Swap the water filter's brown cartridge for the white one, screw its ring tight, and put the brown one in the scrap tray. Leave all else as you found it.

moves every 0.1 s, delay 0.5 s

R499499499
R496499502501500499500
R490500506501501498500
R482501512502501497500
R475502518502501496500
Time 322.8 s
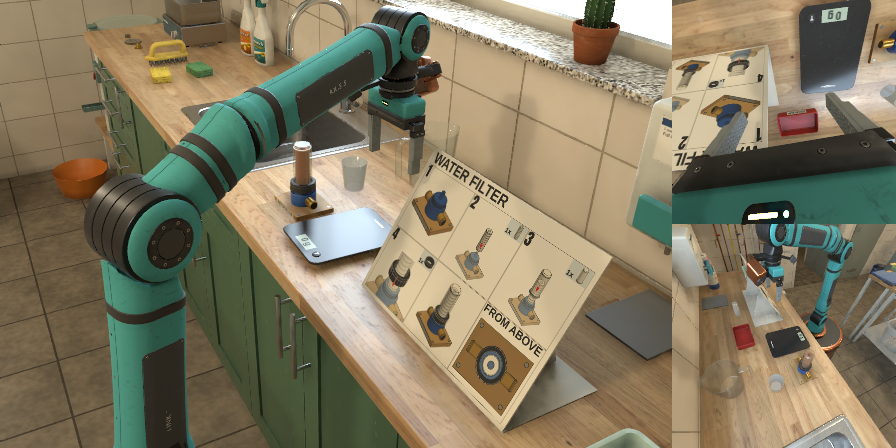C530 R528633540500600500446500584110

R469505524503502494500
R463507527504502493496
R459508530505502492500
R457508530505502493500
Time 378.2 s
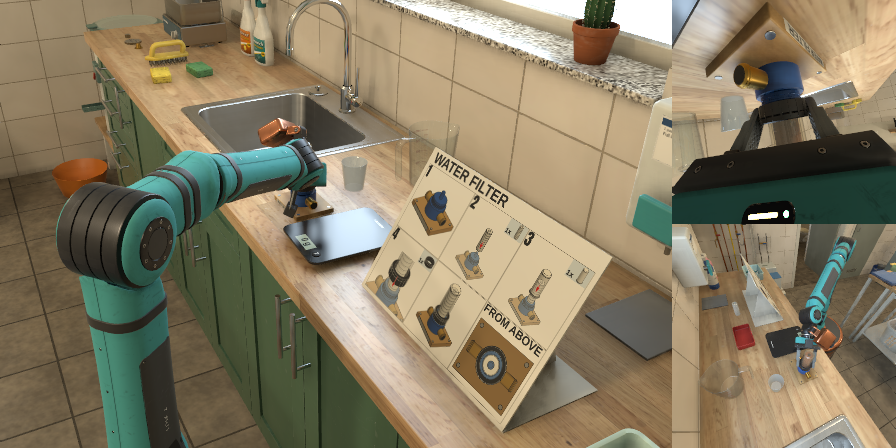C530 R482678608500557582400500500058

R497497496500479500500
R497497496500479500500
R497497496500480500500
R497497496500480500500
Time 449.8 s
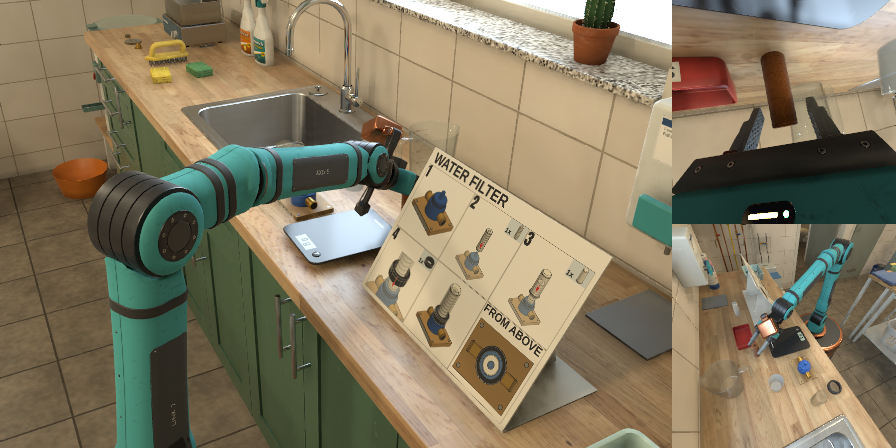C530 R543675594550557565420500561060

R501473495
R500480496
R500486497
R500492498
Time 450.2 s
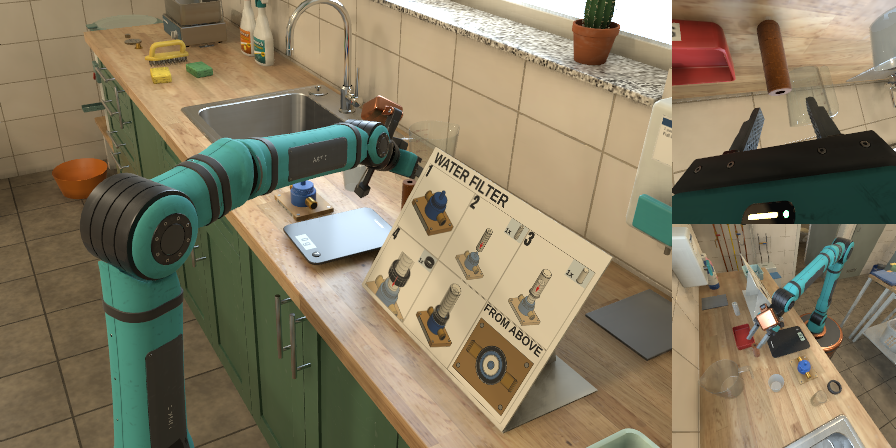C530 R543662593549558565420500561060

hold
hold
hold
hold
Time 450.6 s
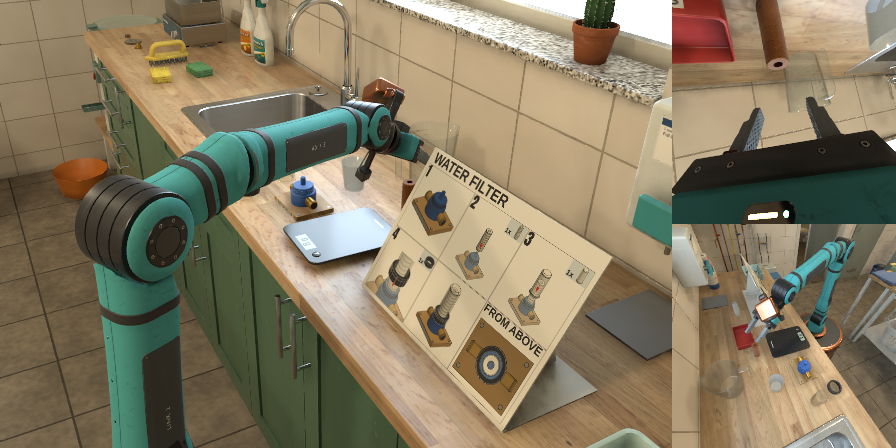C530 R543653592549558565420500561060

hold
R500499498
B500501500
R501499497 B500502500
R501498497 B500503500
R501498496 B500503500
R501498496 B500503500
R502499495 B500503500
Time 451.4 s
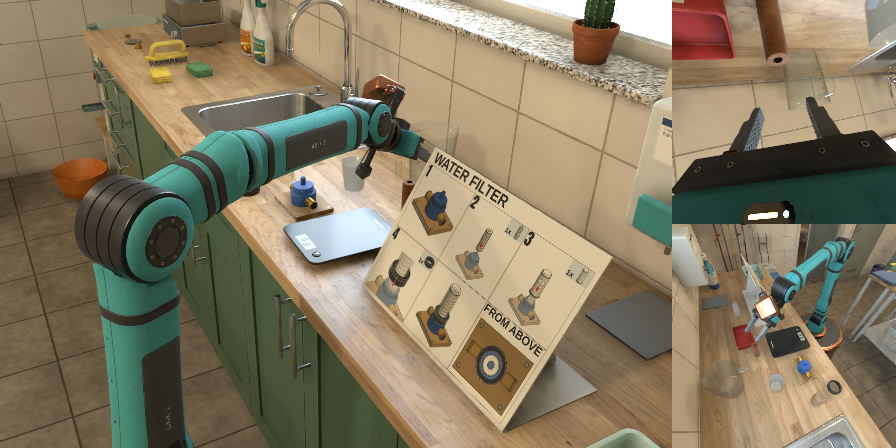C530 R543652592550558565420500561060

R502499495 B500504500
R502499494 B500505500
R502498494 B500505500
R503498494 B500505500
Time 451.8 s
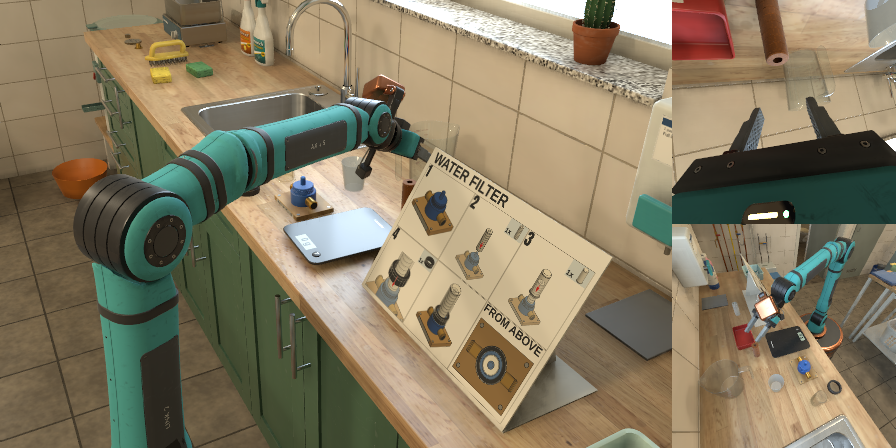C530 R543652592549557565420500561060

R503499493 B500506500
R503499493 B500506500
R503499493 B500507500
R504498492 B500507500
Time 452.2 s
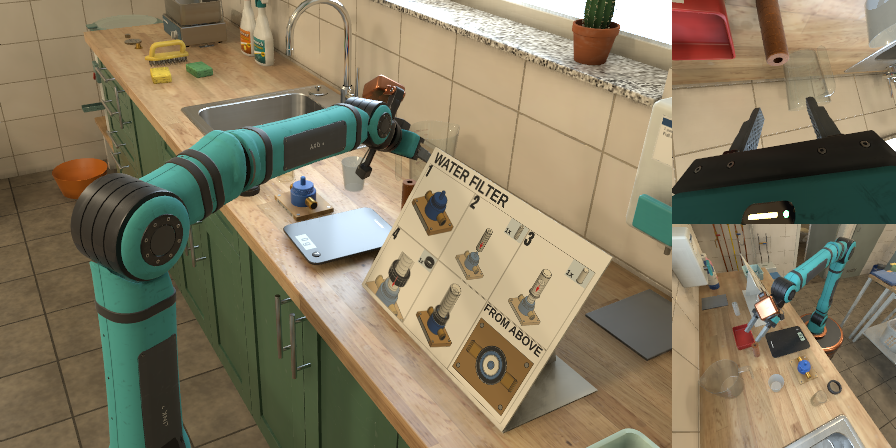C530 R543652592550557565420500561060

R505499491 B500508500
R505499490 B500508500
R505499490 B500509500
R504498491 B500509500
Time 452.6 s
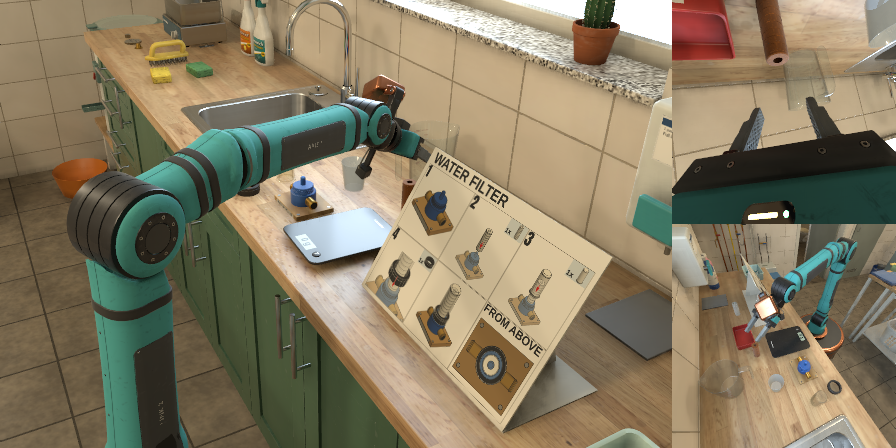C530 R543652592550557565420500561060

R505498490 B500509500
R506498490 B500510500
R506498489 B500510500
R506498489 B500511500
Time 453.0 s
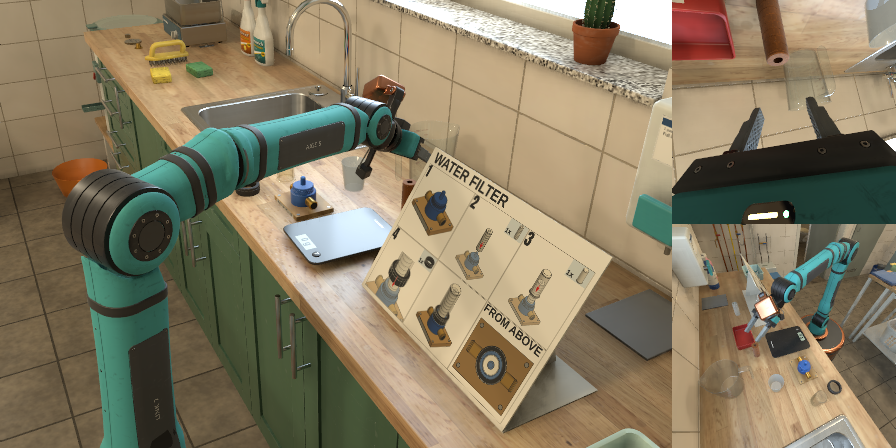C530 R544653592549557565420500561060

R506498488 B500511500
R506499488 B500512499
R507499488 B500512499
R507499487 B500512500
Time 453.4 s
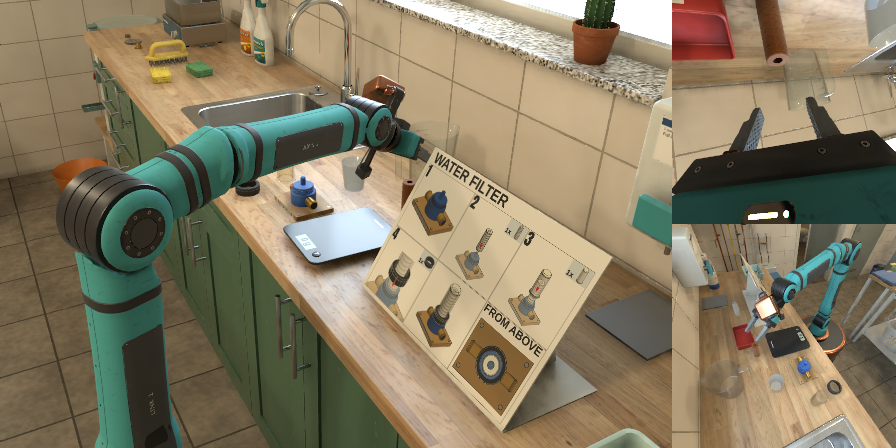C530 R543652592549557565420500561060

R507499487 B500512500
R507499486 B500513500
R508499486 B500513500
R508499486 B500514500
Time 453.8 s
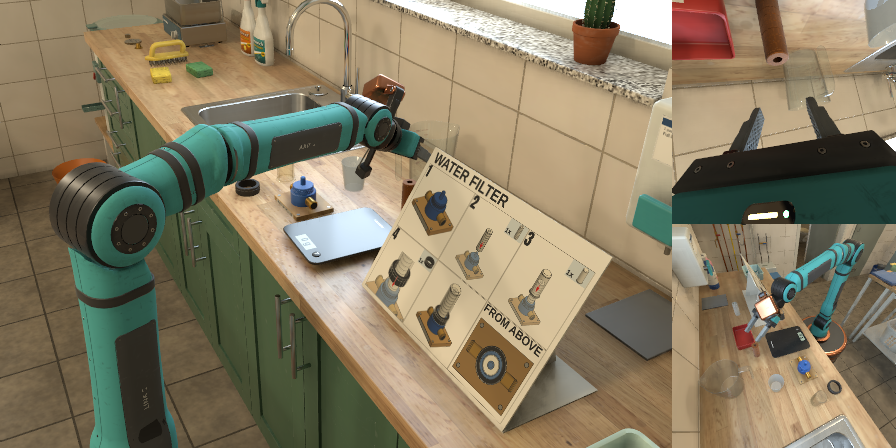C530 R543652592549557565420500561060

R508498486 B500514500
R508498486 B500514500
R508498485 B500514500
R508499485 B500515500
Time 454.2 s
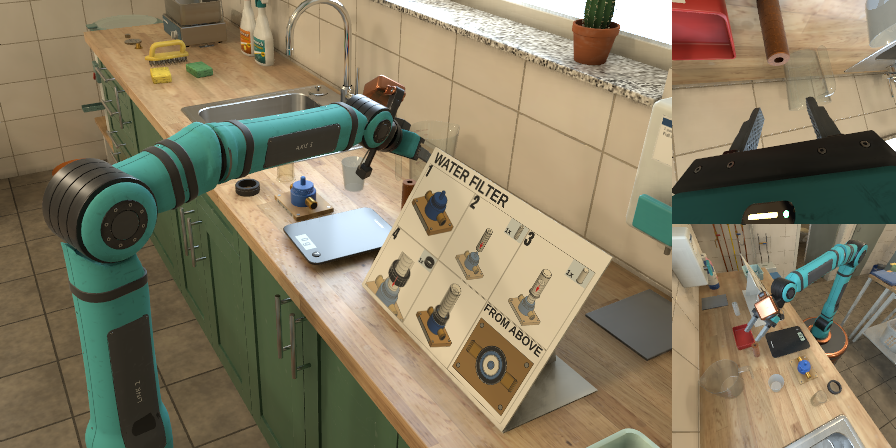C530 R544652592550557565421500561060

R509499484 B500516500
R509499484 B500516500
R509499484 B500516500
R509498484 B500516500
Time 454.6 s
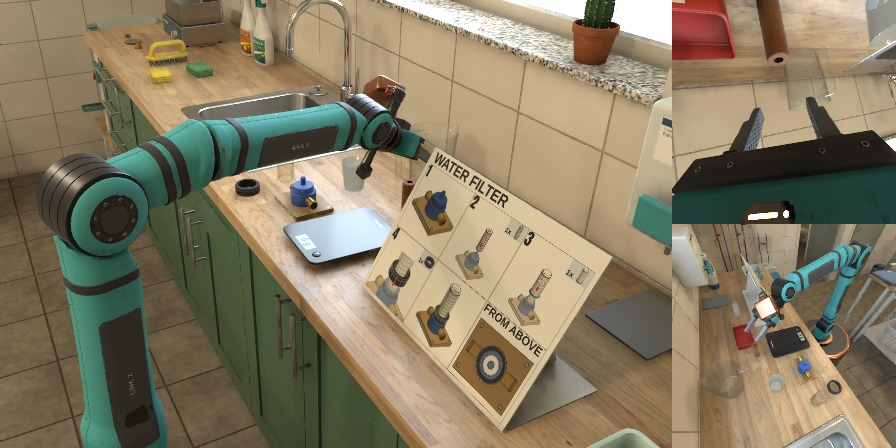C530 R544652592550557565421500561060

R510499484 B500516500
R510499484 B500516500
R510499483 B500516500
R509499483 B500517499
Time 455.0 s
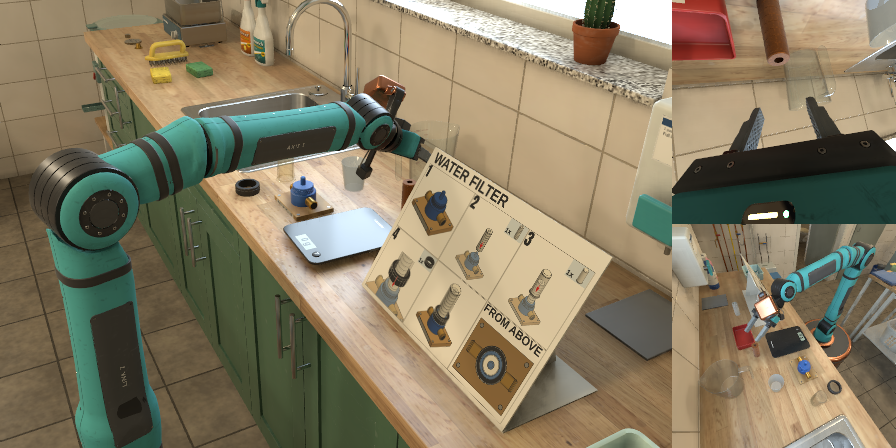C530 R544652592550557565421500561060

R510499482 B500517499
R510499482 B500518500
R510499482 B500518500
R510499483 B500518500
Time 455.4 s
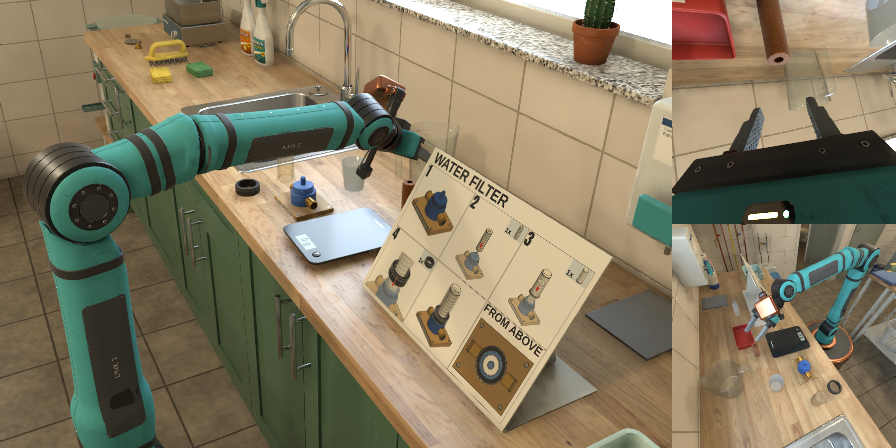C530 R544652592550557565421500561060

R510499483 B500518500
R511499482 B500518500
R510499482 B500518500
R510498481 B500518500
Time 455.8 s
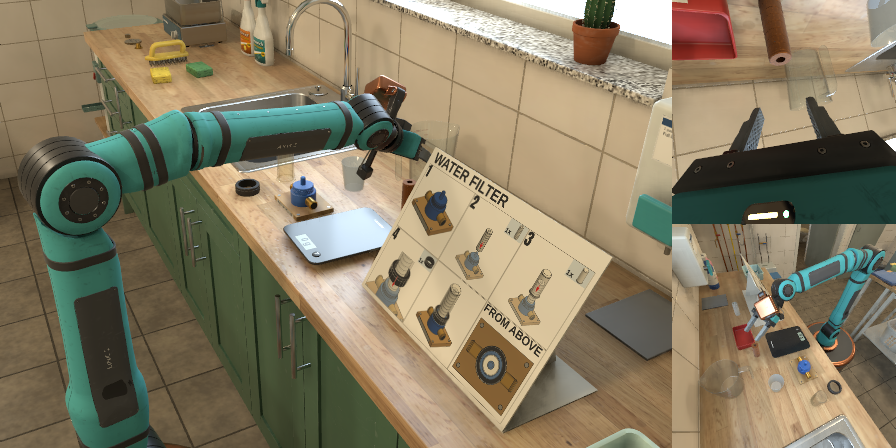C530 R544652591550557565421500561060

R510498481 B500518500
R511498482 B500519500
R511499482 B500519500
R511499482 B500519500
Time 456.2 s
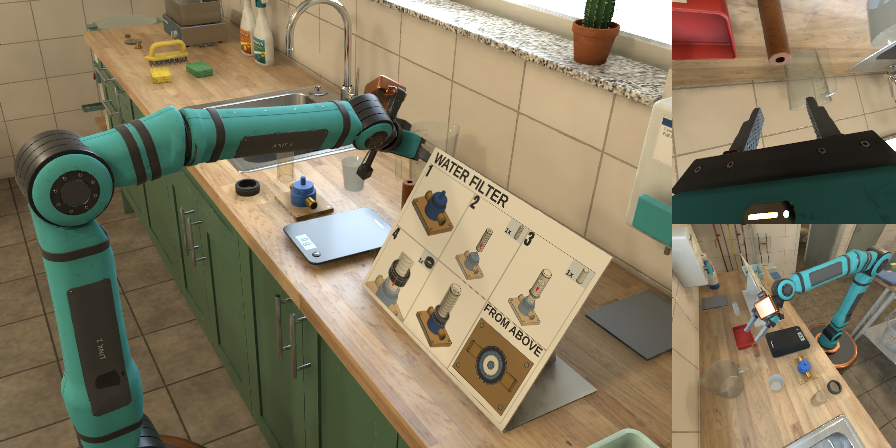C530 R544652591550557565421500561060

R511499481 B500519500
R511499481 B500519499
R511499481 B500519499
R511499481 B500519500
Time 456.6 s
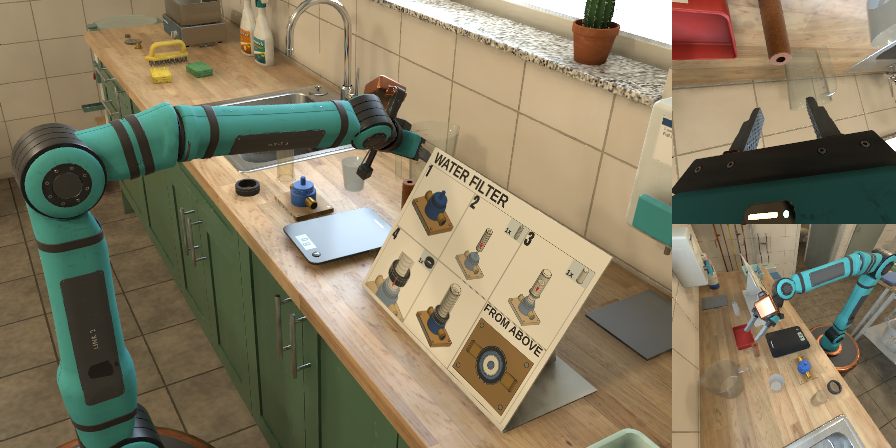C530 R544652591550557565421500561060

R510499481 B500519500
R510499482 B500519500
R511499482 B500519500
R511498481 B500519500
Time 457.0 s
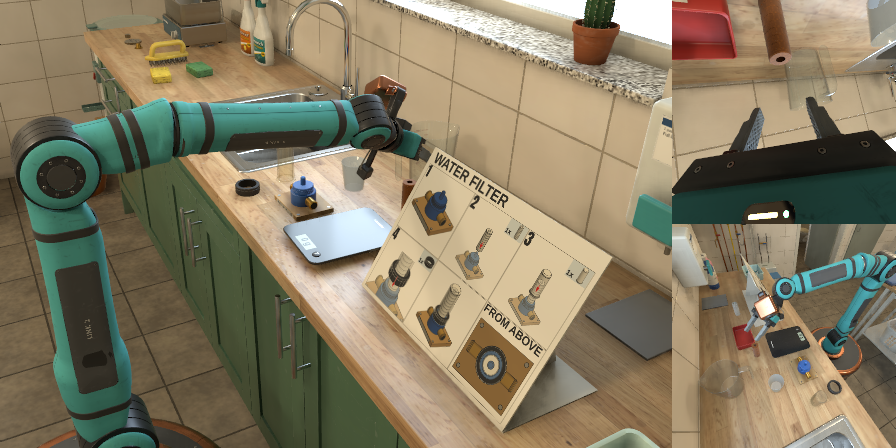C530 R544652591550557565421500561060

R511498481 B500519500
R510498481 B500519500
R510499482 B500519500
R511499482 B500519500
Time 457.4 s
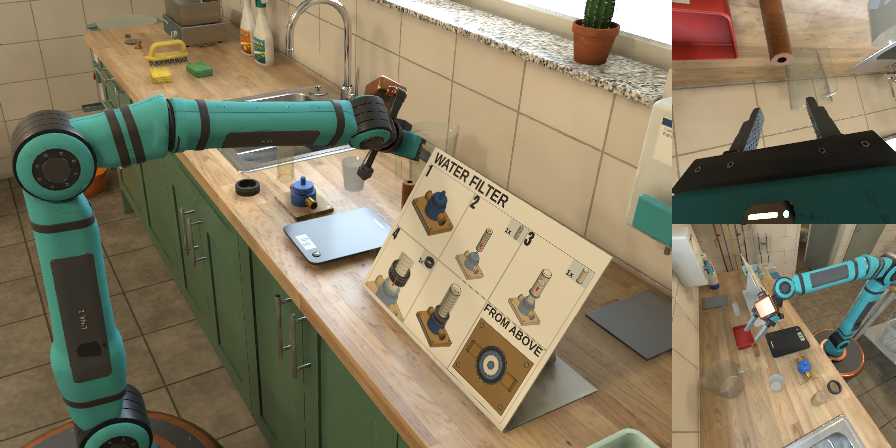C530 R544652591550557565421500561060

R511498482 B500519500
R510499482 B500519500
R510499482 B500518499
R510499482 B500518499
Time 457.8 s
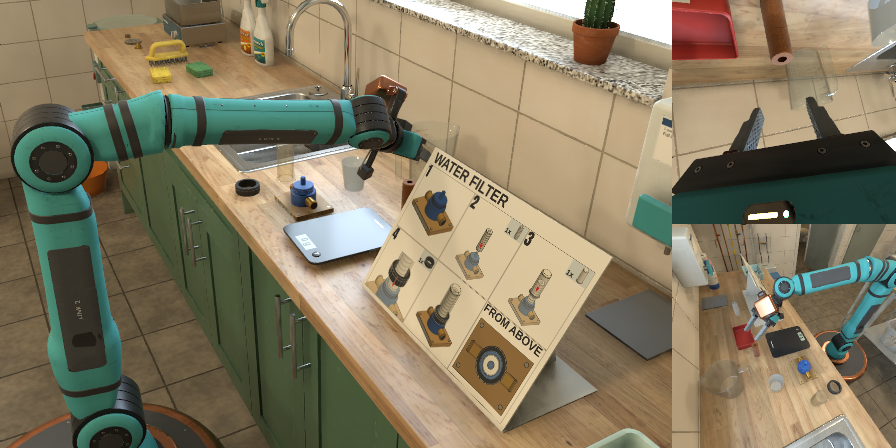C530 R544652591550557565421500561060

R511499481 B500518500
R510499482 B500519500
R510499483 B500518500
R510498483 B500518500
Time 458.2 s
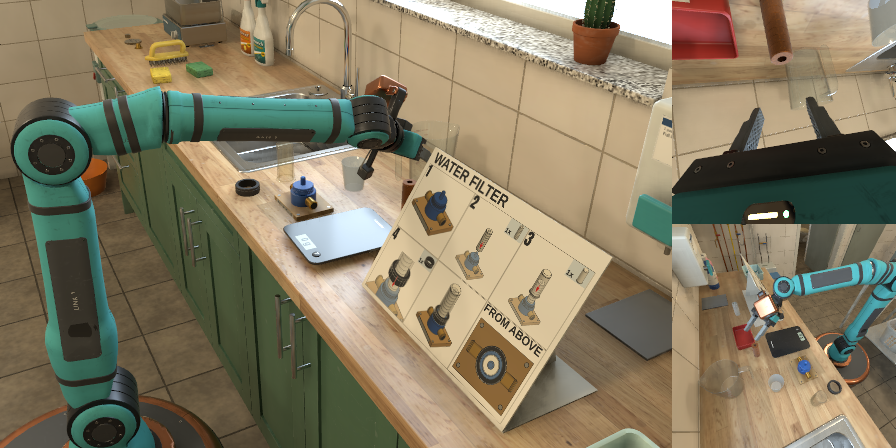C530 R544652591550557565421500561060

R510498483 B500518500
R509499483 B500518500
R509499484 B500517500
R509499483 B500517500
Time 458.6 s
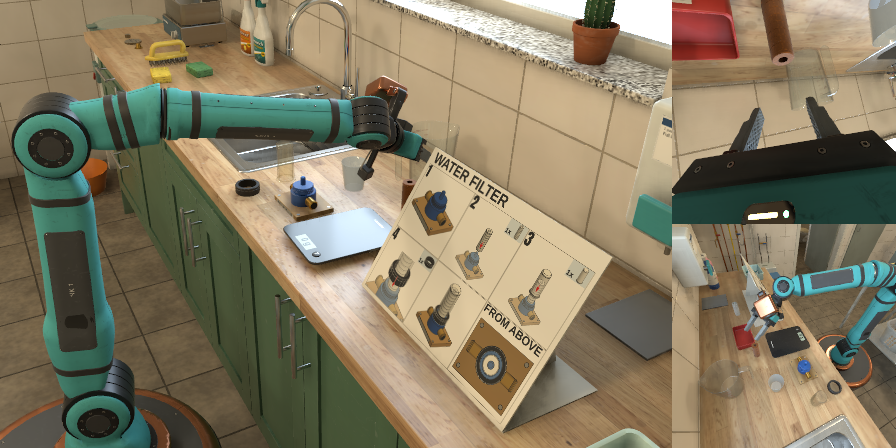C530 R545652590550557565421500561060

R510499483 B500517500
R509499484 B500517500
R509499484 B500516500
R508498485 B500516499
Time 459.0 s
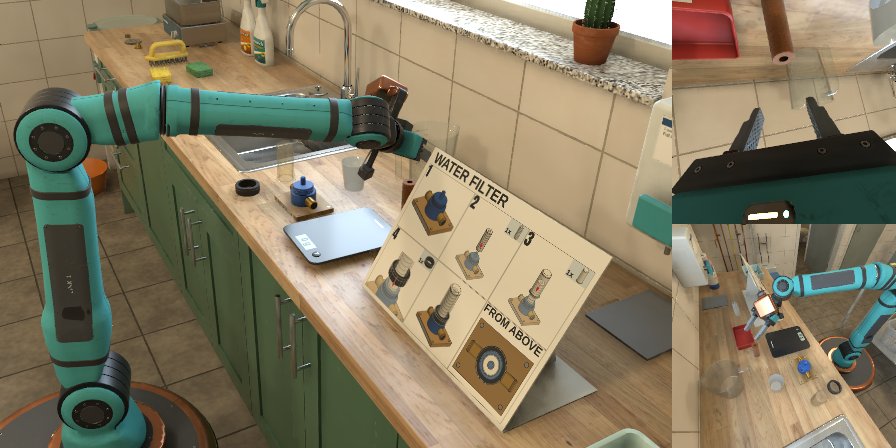C530 R545652590550557565421500561060

R508498485 B500516500
R508498485 B500516500
R508499485 B500516500
R508499486 B500515500
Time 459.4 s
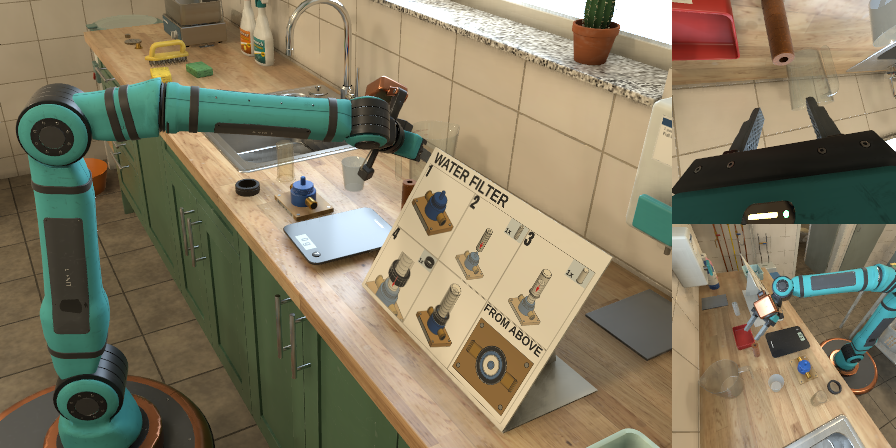C530 R545652590550557565421500561060

R508499486 B500515500
R508498486 B500514500
R507498486 B500514499
R507498487 B500514500
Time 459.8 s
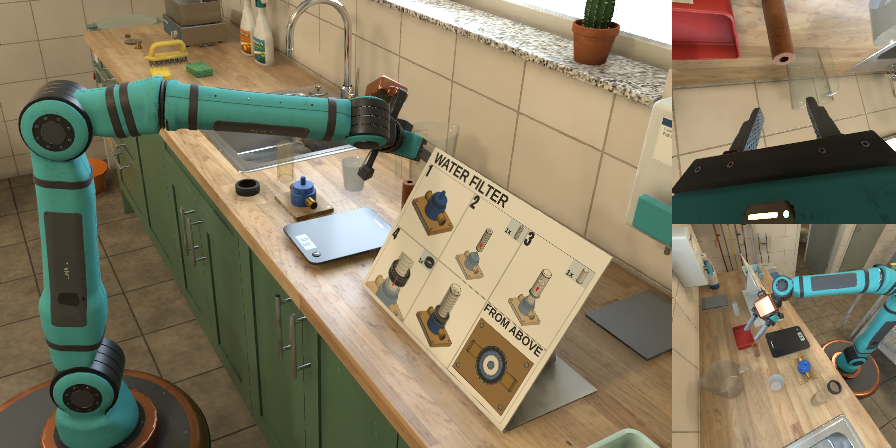C530 R545652590550557565421500561060

R507499487 B500514500
R507499488 B500513500
R507499488 B500513500
R507499488 B500513500
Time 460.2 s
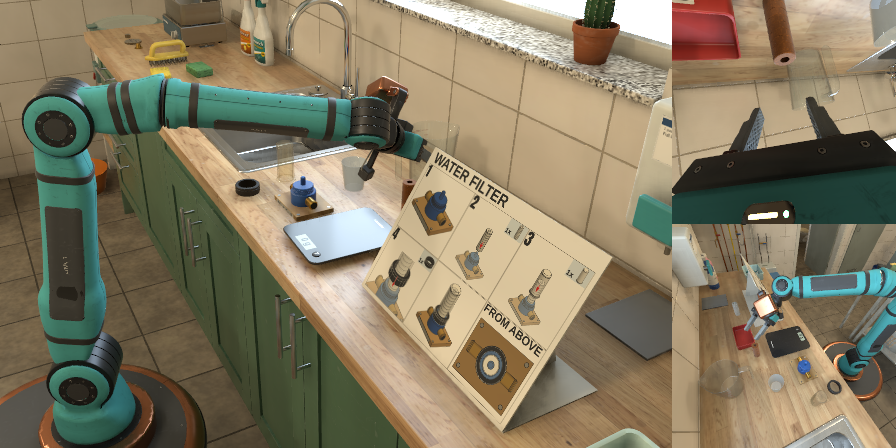C530 R545652590550557565421500561060

R506499489 B500512500
R505498489 B500512500
R505498489 B500511500
R505498490 B500511500
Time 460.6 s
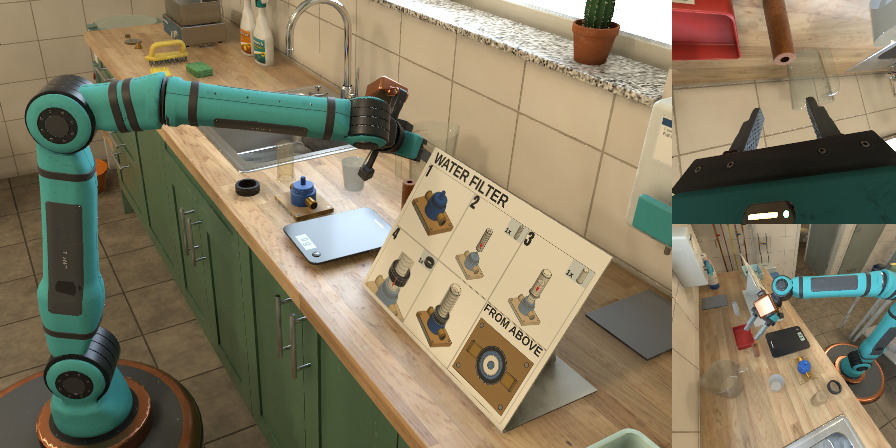C530 R545652590550557565421500561060

R505499490 B500511500
R505499490 B500511500
R504498491 B500510500
R505498491 B500509500
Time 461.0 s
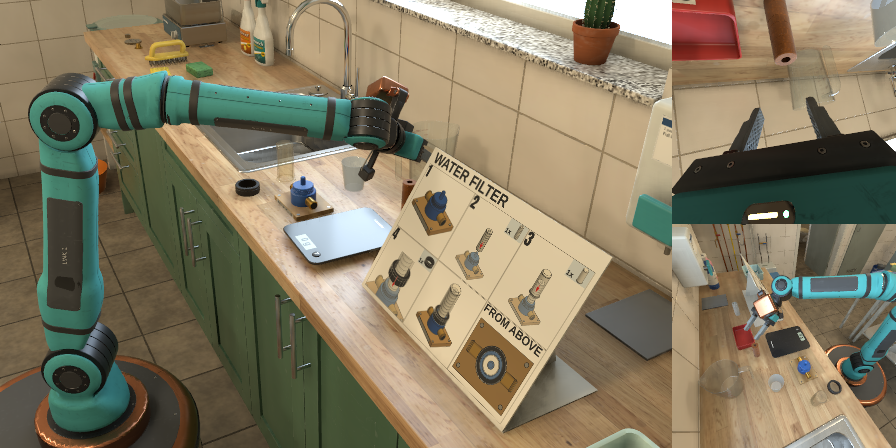C530 R545653590550557565421499561060

R504499492 B500509500
R504499492 B500508499
R503498493 B500508499
R503498492 B500508500
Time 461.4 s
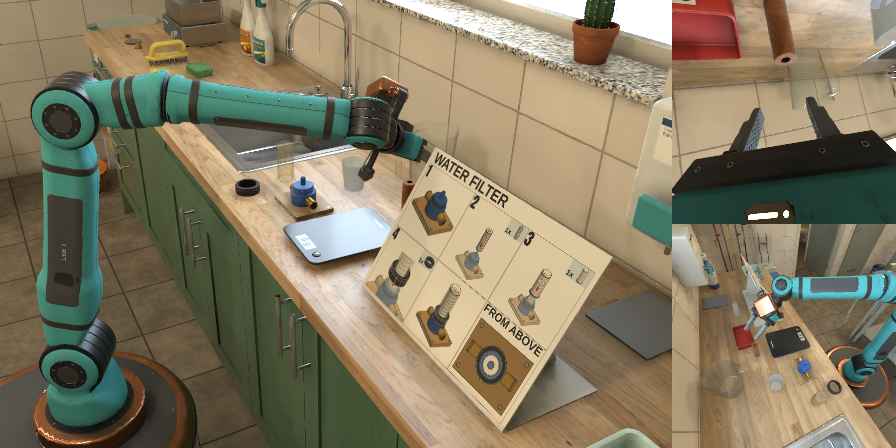C530 R545652590550557565421500561060

R503498494 B500507500
R503498494 B500507500
R503499494 B500506500
R502499495 B500506500
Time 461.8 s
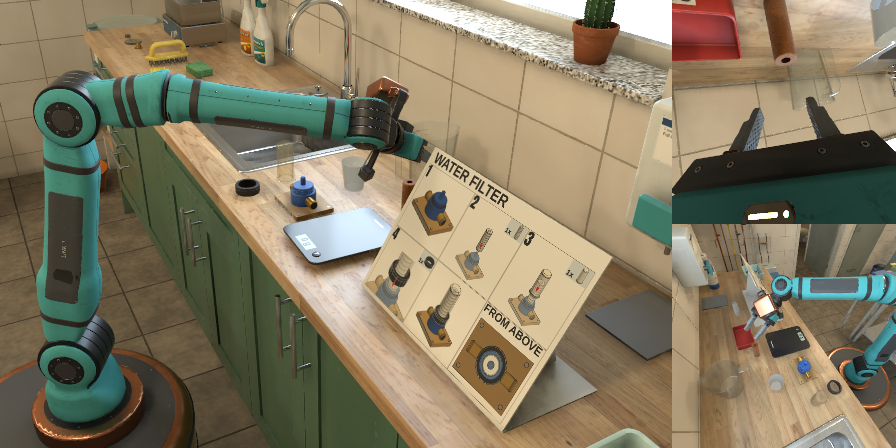C530 R545653590550558565421500561060

R501499495 B500505500
R502499496 B500505500
R501498496 B500504500
R501498497 B500504500
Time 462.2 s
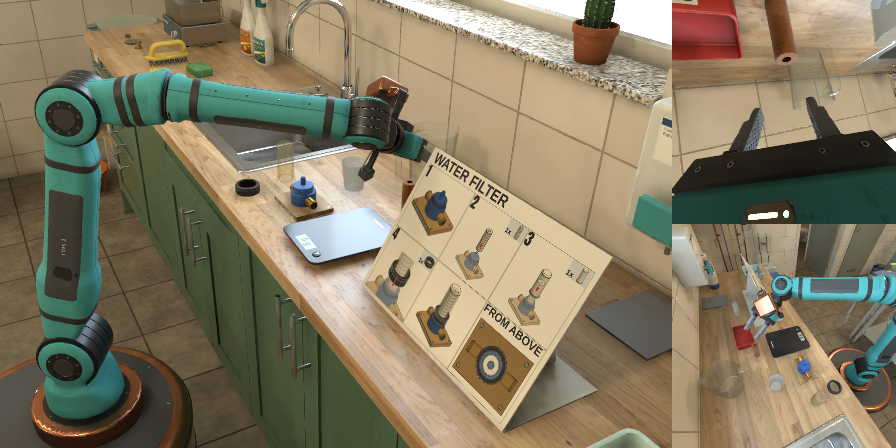C530 R545652589550557565421500561060

R500498496 B500504500
R500498497 B500503500
R500498497 B500503500
hold
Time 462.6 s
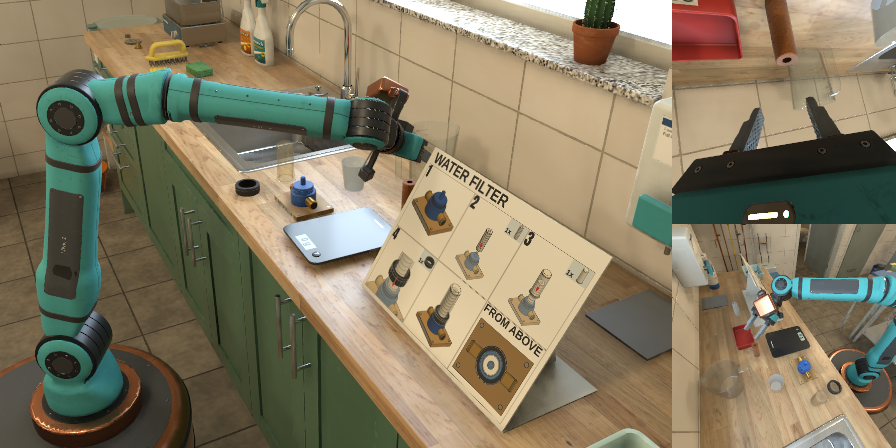C530 R545652589550557565421500561060

R500498500
R500498500 B500501500
hold
hold
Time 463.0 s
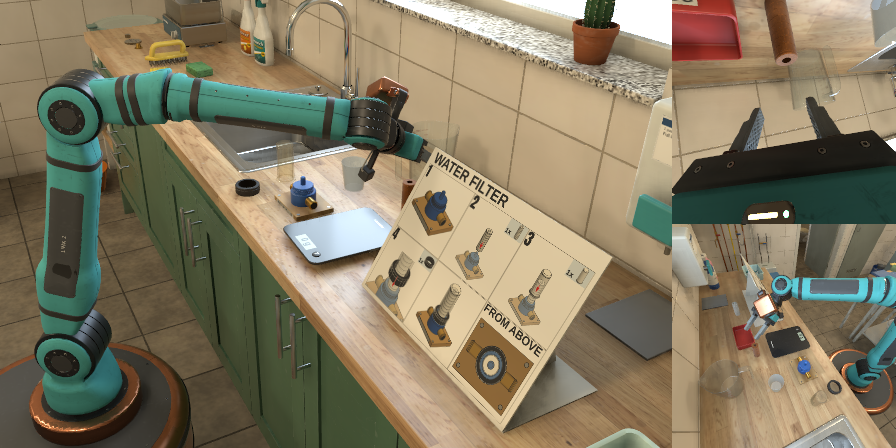C530 R545652589550557565421500561060

hold
hold
R499498500500502500500
R500498500500505500500
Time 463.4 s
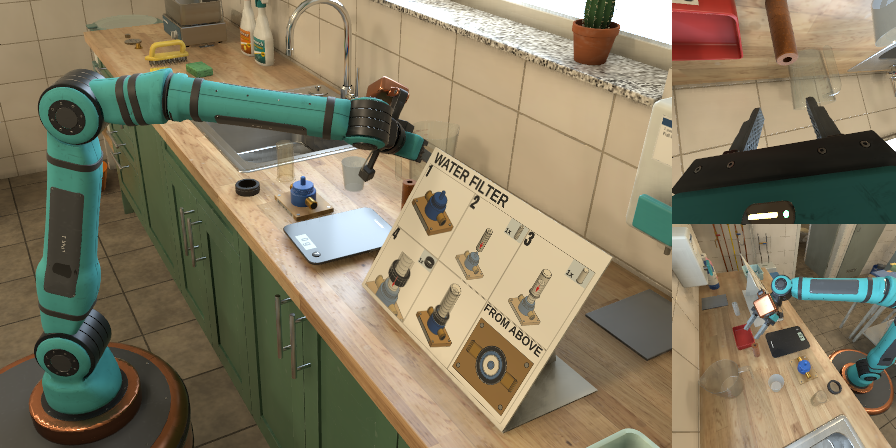C530 R545652589550557565421500561060

R502498499500510499500
R503498499500513499500
R504499497500517500500
R506499495500519500500
R507498494500520500500
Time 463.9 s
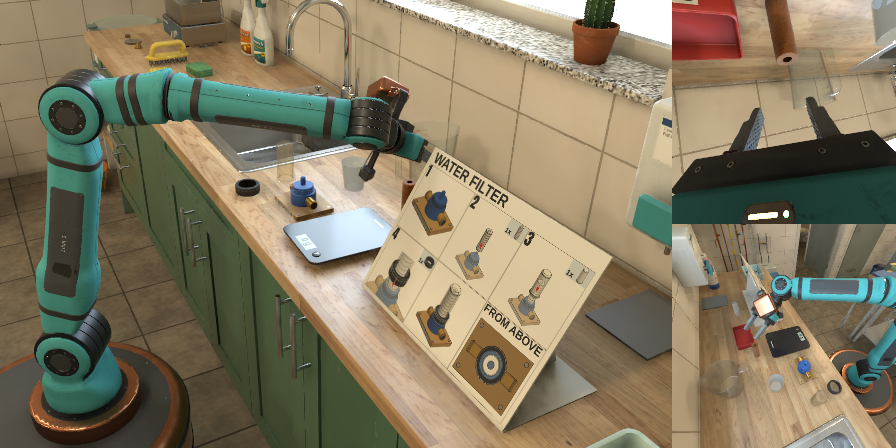C530 R545652589550557565421500562060

R508498493499520499500
R508498493499520500500
R509498493500520500500
R508498492500519500500
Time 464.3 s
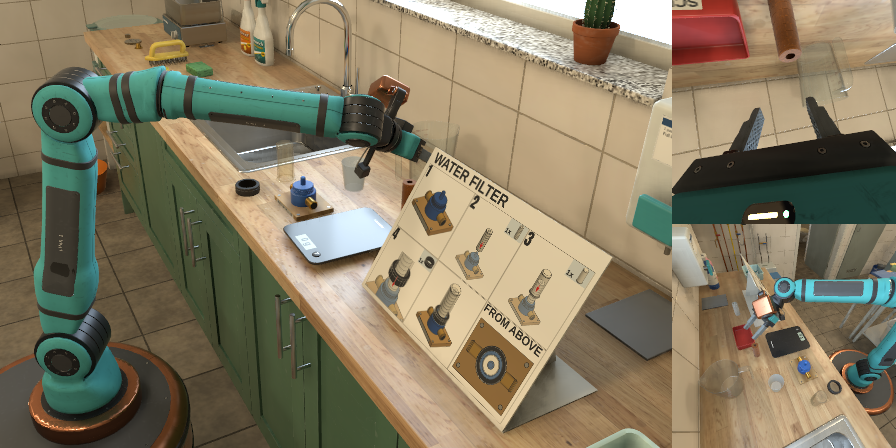C530 R547652589559557557431500573060

R507498492500518499500
R506498493499516499500
R506498493500515499500
R506498494500514499500
